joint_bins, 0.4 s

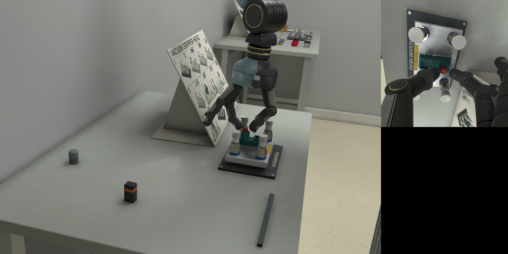R joints 8 83 18 135 23 -44 -39, 342 92 99, 6 2 -100, 96 25 7, 17, tips 0 -21 175, 30 100 174, 0 19 178, -30 104 173. Torso joints 911. Base. Camera 49 1141 488, 37 -86 -35, -91 -41 5

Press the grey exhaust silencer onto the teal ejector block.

116 110 130 128 138 146 117 63 128 124 128 128 140 120 128 132 128 128 136 122 127 128 128 128
